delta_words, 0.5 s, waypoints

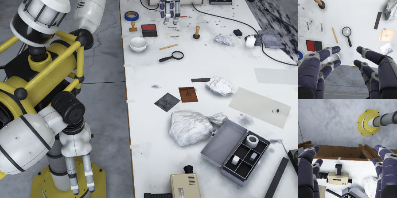R -235 1130 718, 2 100 2, -19 -1 98, 202, tips 29 -117 235, 29 116 235, -29 116 235, -29 -116 235. L 156 1096 1748, 0 100 0, 18 0 -98, 59, tips 29 46 235, 29 -38 235, -29 -38 235, -29 38 235. Camera 1413, 2 72 69, 100 -3 0

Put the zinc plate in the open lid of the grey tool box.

R near 2 tipnear 1 tipleft 1i500500500m500500500r500500500 L away 1 tipaway 0 close 23t500486498i500513497m500513497r500488497
